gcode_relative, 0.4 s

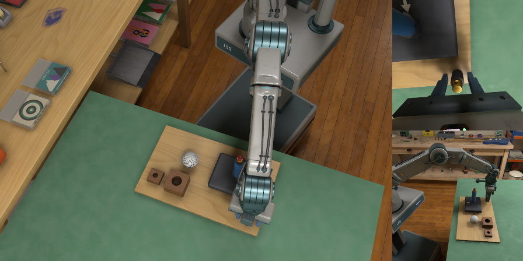R 634 355 35, 0 0 -100, -30 95 0, 47. Camera 980 495 1172, -36 -33 -87, -63 78 -3

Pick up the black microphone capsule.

G91 G1 X0.0 Y0.0 Z0.0 A0.0 B0.0 C0.0 S0.5
